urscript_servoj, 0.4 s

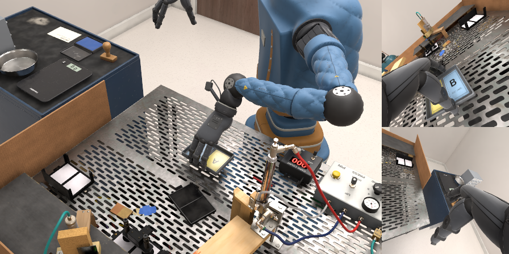R joints 131 7 -88 95 -97 92 -93, 502 53 292, 0 0 -100, 100 0 0, 96, tips 17 -13 122, 29 106 123, 6 107 125, -18 107 121. L joints -38 101 35 134 47 -81 106, 456 418 55, 4 -1 -100, -70 -71 -2, 91, tips 16 9 123, 28 -97 125, 6 -98 125, -17 -99 121. Torso joints 250. Camera 610 1221 905, -10 -73 -68, -99 13 1
servoj([2.2792, 0.1259, -1.5278, 1.6584, -1.6845, 1.6090, -1.6146]) # right
rq_move(0) # right
set_thumb([0.017, -0.013, 0.122]) # right
set_index([0.029, 0.106, 0.123]) # right
set_middle([0.006, 0.107, 0.125]) # right
set_ring([-0.018, 0.107, 0.121]) # right
servoj([-0.6574, 1.7542, 0.6133, 2.3463, 0.8205, -1.4220, 1.8538]) # left
rq_move(15) # left
set_thumb([0.016, 0.009, 0.123]) # left
set_index([0.028, -0.097, 0.125]) # left
set_middle([0.006, -0.098, 0.125]) # left
set_ring([-0.017, -0.099, 0.121]) # left
set_torso([0.250])

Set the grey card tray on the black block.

servoj([2.2791, 0.1270, -1.5278, 1.6593, -1.6847, 1.6090, -1.6148]) # right
servoj([-0.5947, 1.6436, 0.5968, 2.1450, 0.8327, -1.2955, 1.5947]) # left
rq_move(54) # left
set_thumb([0.019, -0.024, 0.127]) # left
set_index([0.027, -0.080, 0.126]) # left
set_middle([0.006, -0.087, 0.125]) # left
set_ring([-0.017, -0.097, 0.122]) # left
